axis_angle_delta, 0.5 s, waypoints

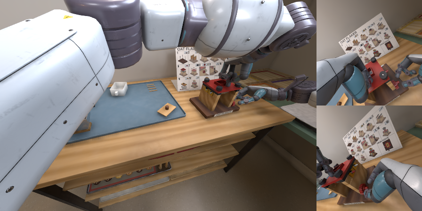R 696 -507 53, -15 90 -42, 98 9 -15, 10, tips 22 37 153, 24 79 154, 9 55 92. L 691 -395 163, 1 -1 -100, -99 -12 0, 0, tips 30 -55 100, 26 -58 153, 8 -54 93. Camera 264 -9 400, 78 -8 -62, -11 -99 0

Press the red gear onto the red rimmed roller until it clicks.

right position: 0.1 -0.2 0.8; rotation: -0.93 -0.35 0.08 10.2; gripper: 1.7; thumb: 0.0 -0.6 0.0; index: -0.1 0.6 0.0; middle: 0.0 0.0 -0.1
left thumb: 0.0 0.0 0.0; index: -0.1 -0.1 0.0; middle: 0.1 0.0 0.0
